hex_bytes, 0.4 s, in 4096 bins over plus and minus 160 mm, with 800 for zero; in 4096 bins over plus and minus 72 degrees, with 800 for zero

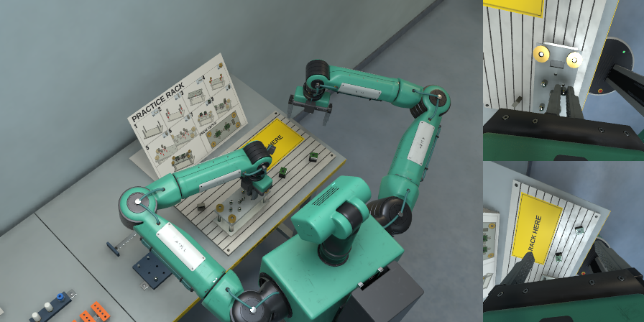R 283 1422 1172, -1 100 0, 97 1 -24, 110. L 100 1503 918, 0 100 0, 72 0 -69, 11. Base. Camera 1616, 4 82 57, 100 -4 0

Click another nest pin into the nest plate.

8038058018008008000007FF80488C800800800FFF800800800
